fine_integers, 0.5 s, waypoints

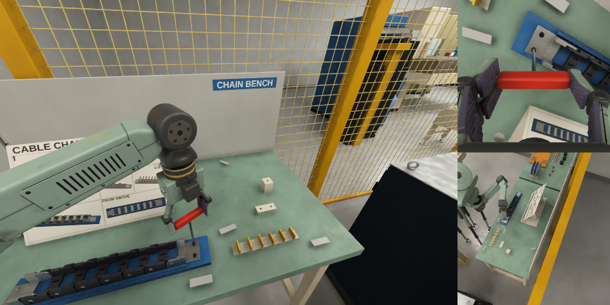R 535 -30 142, 0 0 -100, -37 93 0, 79. Base. Head -20 31. Camera 241 -31 502, 80 -29 -52, -34 -94 0
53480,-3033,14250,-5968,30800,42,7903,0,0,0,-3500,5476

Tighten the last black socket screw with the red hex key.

53413,-2980,14210,10680,29476,36,6972,7,-13,2,-3500,5476
